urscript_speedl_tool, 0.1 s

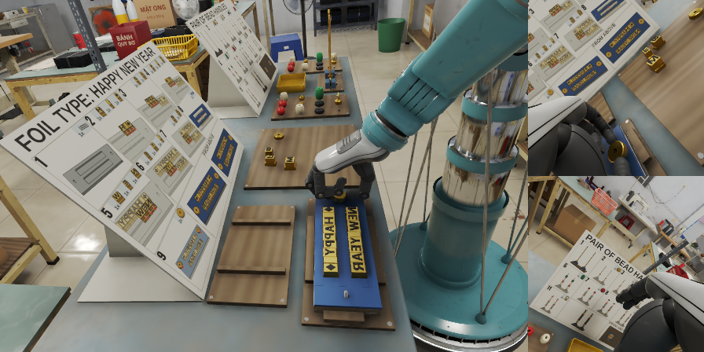R 79 60 954, 0 100 0, -92 0 38, 96, tips 15 -12 123, 21 106 124, 4 106 125. L 82 364 435, 0 100 0, 99 0 -13, 11, tips 18 -29 106, 18 -65 108, 6 -44 71. Base. Camera 379, -7 56 82, 99 13 0

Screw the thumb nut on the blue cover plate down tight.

speedl(in_tool([0.000, 0.000, 0.000, 0.00, 0.00, 0.00]), a=5) # right
rq_move(0) # right
set_thumb([0.000, 0.000, 0.000]) # right
set_index([0.000, 0.000, 0.000]) # right
set_middle([0.000, 0.000, 0.000]) # right
speedl(in_tool([0.000, 0.000, 0.000, 0.00, 0.00, 0.00]), a=5) # left
rq_move(255) # left
set_thumb([0.000, 0.000, 0.000]) # left
set_index([0.000, 0.000, 0.000]) # left
set_middle([0.000, 0.000, 0.000]) # left
set_base([0.000, 0.000, 0.00])
